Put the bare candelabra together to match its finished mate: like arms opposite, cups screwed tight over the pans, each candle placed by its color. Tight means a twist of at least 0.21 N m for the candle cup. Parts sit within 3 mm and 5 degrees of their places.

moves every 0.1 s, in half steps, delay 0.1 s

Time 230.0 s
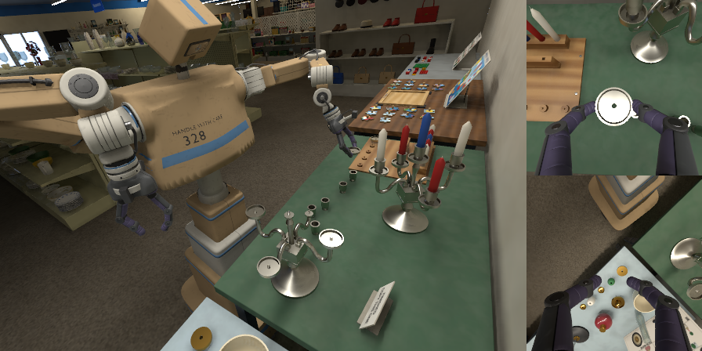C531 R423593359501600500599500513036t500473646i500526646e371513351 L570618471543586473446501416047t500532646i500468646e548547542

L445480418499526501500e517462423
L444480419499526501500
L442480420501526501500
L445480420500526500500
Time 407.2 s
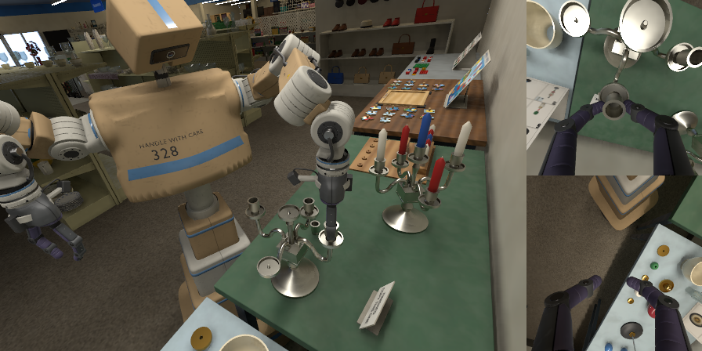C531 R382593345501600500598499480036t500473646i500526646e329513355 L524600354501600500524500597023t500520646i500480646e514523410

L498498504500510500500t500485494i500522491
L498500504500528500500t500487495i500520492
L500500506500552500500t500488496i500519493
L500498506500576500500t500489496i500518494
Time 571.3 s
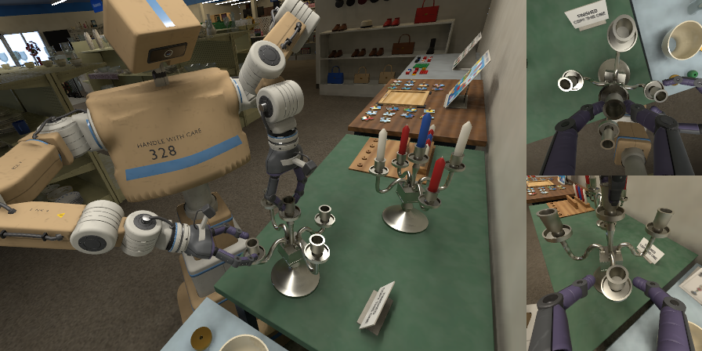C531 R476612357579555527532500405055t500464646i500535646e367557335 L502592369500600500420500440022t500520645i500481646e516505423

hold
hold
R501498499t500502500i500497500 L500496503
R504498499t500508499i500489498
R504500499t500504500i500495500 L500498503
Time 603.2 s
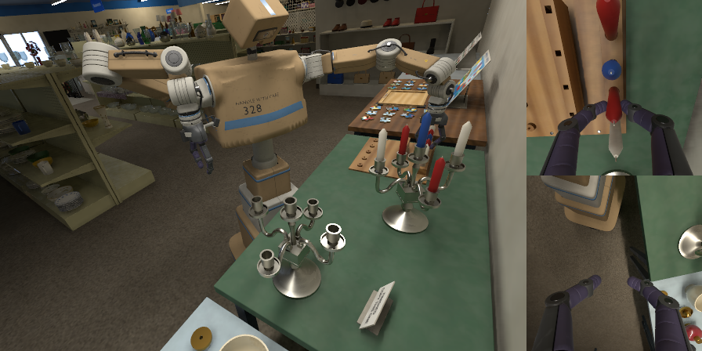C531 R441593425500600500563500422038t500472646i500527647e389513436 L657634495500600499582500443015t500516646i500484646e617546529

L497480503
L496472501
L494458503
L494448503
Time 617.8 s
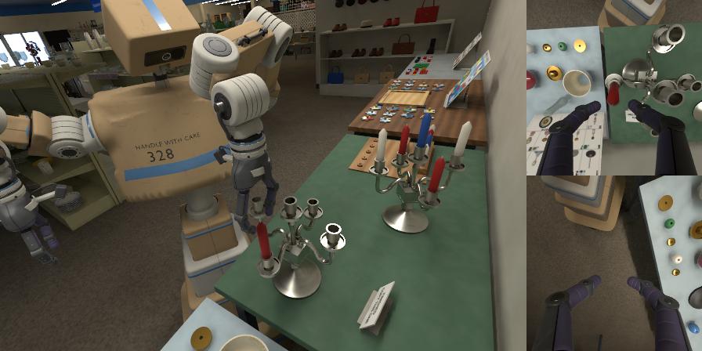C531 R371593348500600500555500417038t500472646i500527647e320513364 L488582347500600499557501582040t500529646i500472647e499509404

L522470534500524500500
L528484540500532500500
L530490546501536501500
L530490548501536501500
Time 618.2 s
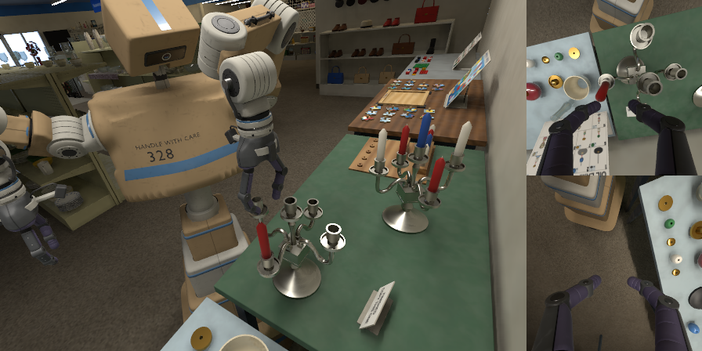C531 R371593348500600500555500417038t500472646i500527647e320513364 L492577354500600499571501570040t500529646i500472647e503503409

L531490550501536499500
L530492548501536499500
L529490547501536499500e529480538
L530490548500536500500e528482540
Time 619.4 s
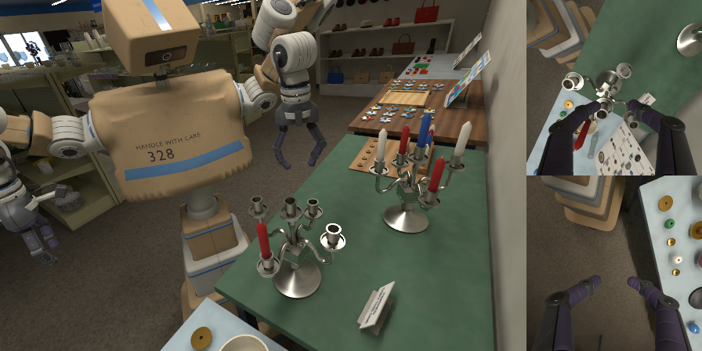C531 R371593348500600500555500417038t500472646i500527647e320513364 L513574384500600499600500498040t500529646i500472647e530496437

L541500557501536499500
L539500559501538499500
L539500559501536499500
L538498557503534500500
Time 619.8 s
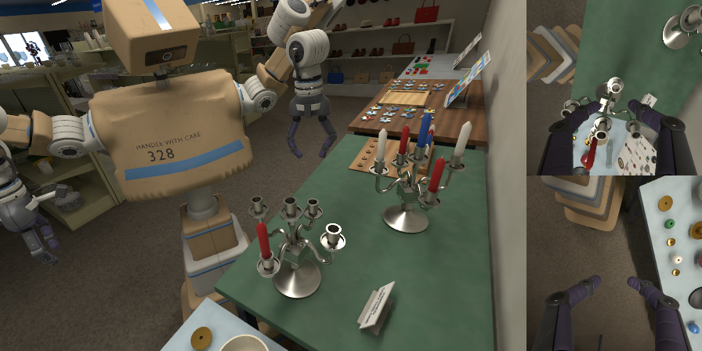C531 R371593348500600500555500417038t500472646i500527647e320513364 L521574395500600499596500472040t500529646i500472647e537498448

L533498549501530501500
L525500540500524500500
L516500526501516499500
L509498516501510499500
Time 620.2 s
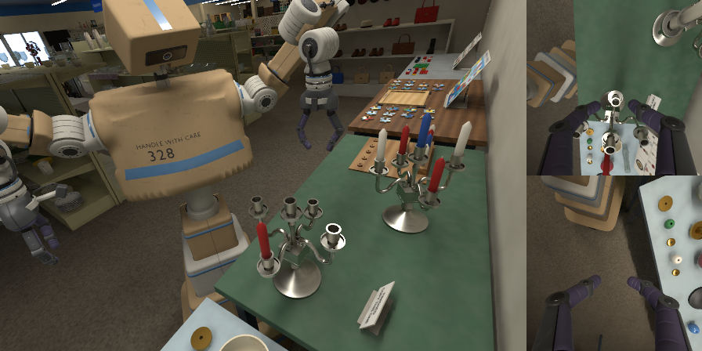C531 R371593348500600500555500417038t500472646i500527647e320513364 L527575405499600499588500453040t500529646i500472647e542501458

L504498507
hold
hold
hold
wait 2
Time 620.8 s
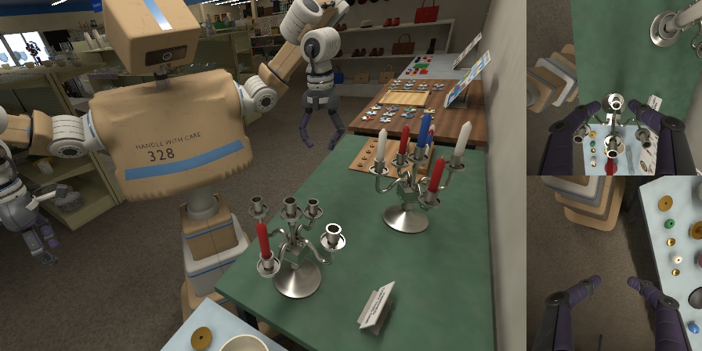C531 R371593348500600500555500417038t500472646i500527647e320513364 L528575406499600500587500451040t500529646i500472647e543501459

L499496501
hold
L497498503
hold
L499498501
hold
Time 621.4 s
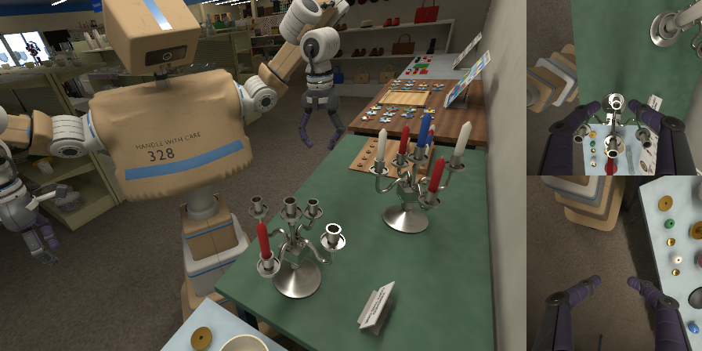C531 R371593348500600500555500417038t500472646i500527647e320513364 L528575406500600500587500451040t500529646i500472647e542501459

B498503500
B495508501
B492514502
B489519503
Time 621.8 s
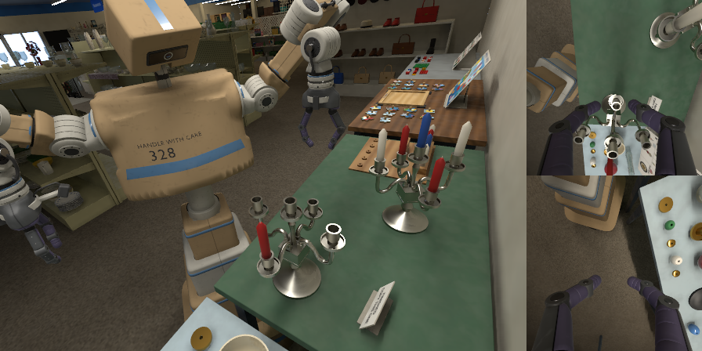C531 R372594350500600500555500417038t500472646i500527647e321513365 L529575407500600500587500451040t500529646i500472647e543501461

B485526503
B482531504
B479536504
B477540505
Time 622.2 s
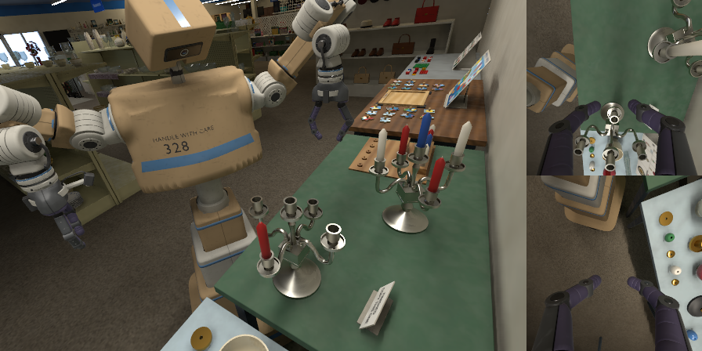C531 R382593359500600500556500417038t500472646i500527647e329513373 L538575419500600500588500452040t500529646i500472647e551501471

B474544505
B472547506
B469552506
B469553507
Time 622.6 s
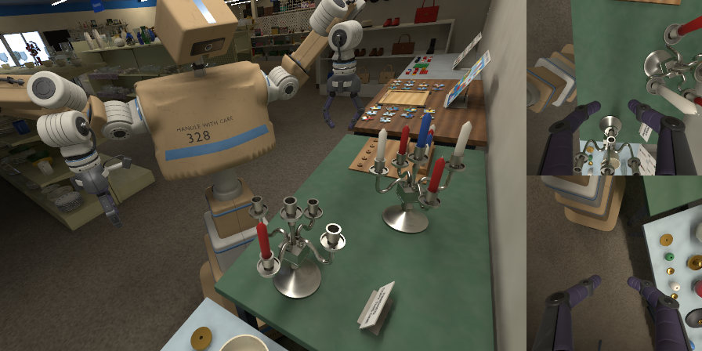C531 R396593376500600500557500418038t500472646i500527647e343513388 L552575438500600500588500453040t500529646i500472647e563501489

B467556507
B467555507
B467556507
B467557507
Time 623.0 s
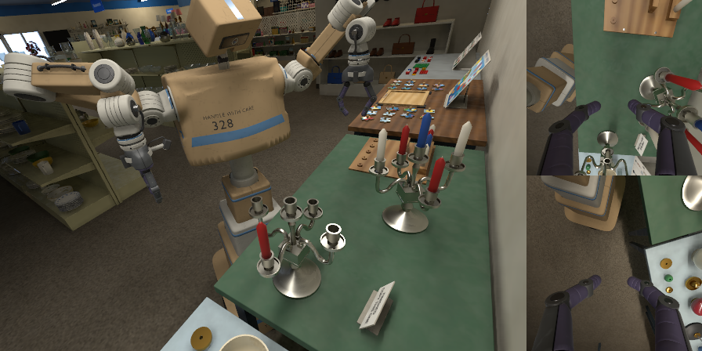C531 R415593396500600500559500419038t500472646i500527647e361513407 L569575461499600499589500455040t500529646i500472647e578501512

B467557507
B468553507
B469551506
B471550506
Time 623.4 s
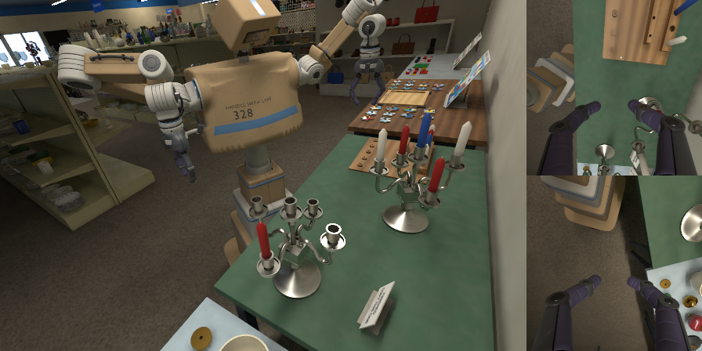C531 R432593417500600500561500420038t500472646i500527647e378513427 L585575485499600499590500457040t500529646i500472647e594501536

B473546506
B475543505
B477539505
B480534504
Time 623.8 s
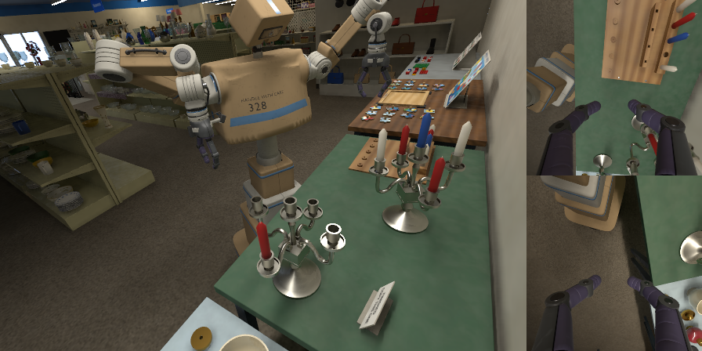C531 R446593434500600500562500421038t500472646i500527647e393513444 L598575504499600500591500458040t500529646i500472647e606501557

B484527503
B487523503
B490517502
B494510501
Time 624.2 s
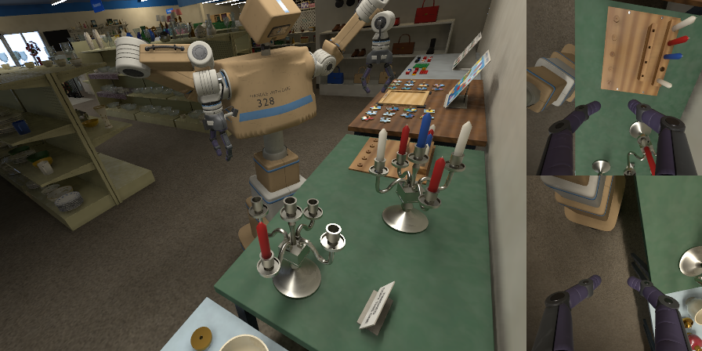C531 R454593444500600500563500422038t500472646i500527647e401513454 L605575516499600499591500459040t500529646i500472647e614501569

B497505501
hold
hold
hold
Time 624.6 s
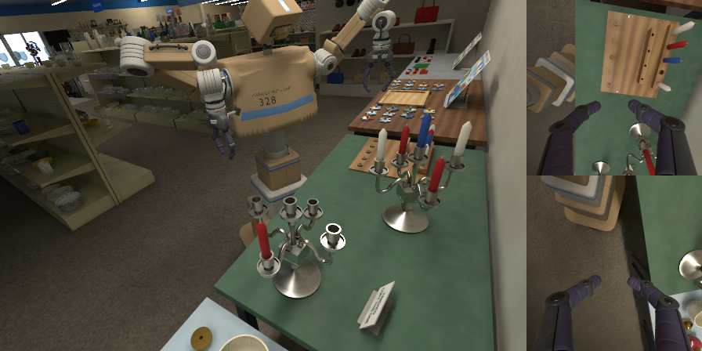C531 R456593446500600500563500422038t500472646i500527647e404513457 L607575518499600500591500459040t500529646i500472647e616501573

hold
L508502503
L521508503500502500500
L541520501500504500500
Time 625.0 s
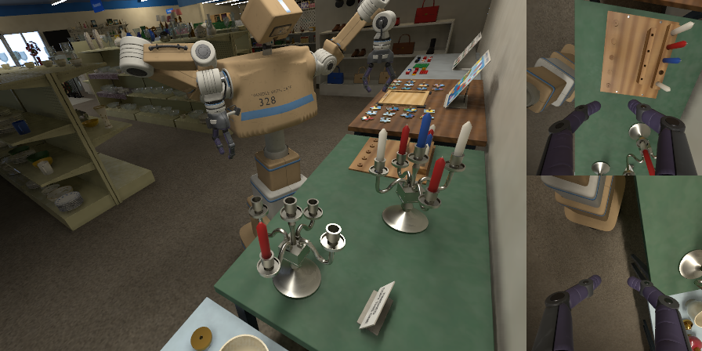C531 R455593446500600500563500422038t500472646i500527647e403513457 L608575518499600499591500459040t500529646i500472647e616501573

L558528502500506500500
L573536504500506500500
L583540503499508499500i500499500
L586542503500508497500
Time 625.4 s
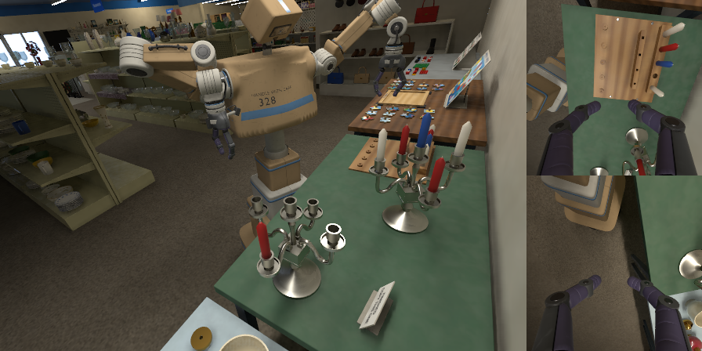C531 R456593446500600500563500422038t500472646i500527647e403513457 L621582518498600500589501455040t500529646i500472647e620506572

L588542502500508497500
L591544502500508497500
L591544502499508496500t500501500
L589544504499508496500
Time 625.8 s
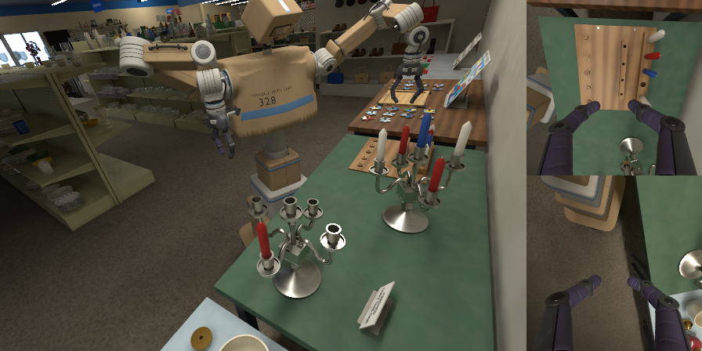C531 R456593446500600500563500422038t500472646i500527647e403513457 L639591518498600500587501450041t500529646i500471647e624512570

L589544501499508499500
L586546501499508499500
L581548500499508496500
L572554503
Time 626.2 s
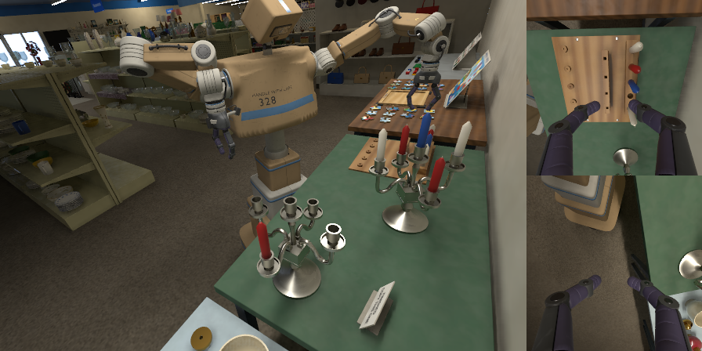C531 R456593446500600500563500422038t500472646i500527647e403513457 L657601518498600500584501445042t500530646i500471647e629520564

L564562502
L551566500e512558460
L540568499e512564465
L524568500e511560477
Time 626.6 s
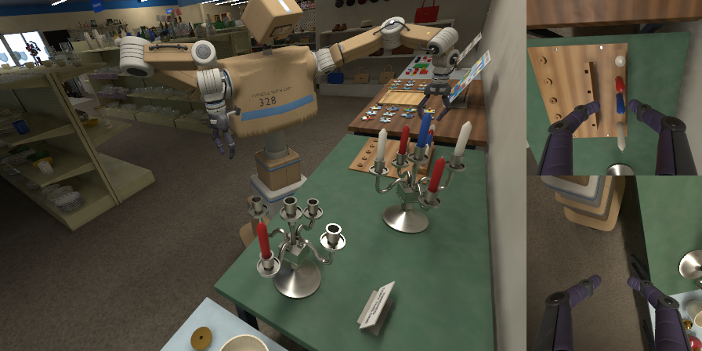C531 R456593446500600500563500422038t500472646i500527647e403513457 L670615518499600500583501444042t500530646i500471647e631530556

L510564502499500499500i500501500e508554485
L501556501t500496499i500507498
L497550503t500497500i500502500
L497536500t500496500i500506499
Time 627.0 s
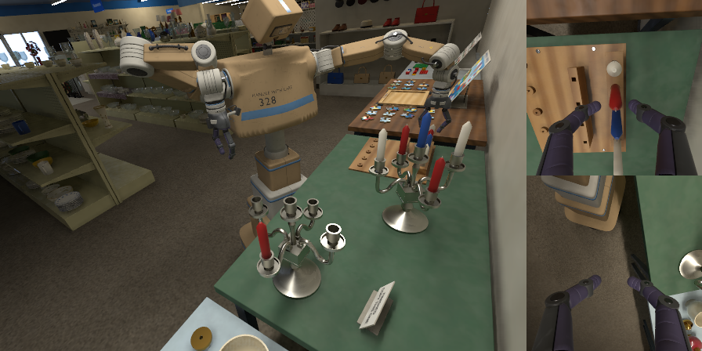C531 R456593446500600500563500422038t500472646i500527647e403513457 L673628518499600500583501444037t500528645i500474646e633541553

L497526500t500501501i500499501
L497514500t500500501
L499508501
Le500512494
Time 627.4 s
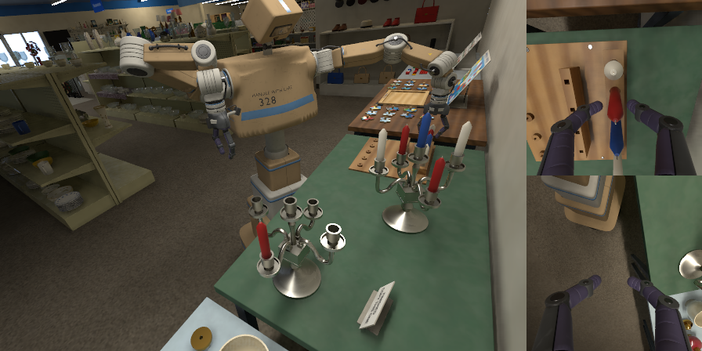C531 R456593446500600500563500422038t500472646i500527647e403513457 L673634518500600500583500444035t500527646i500475647e633545552

hold
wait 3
L496496501
L494496503
hold
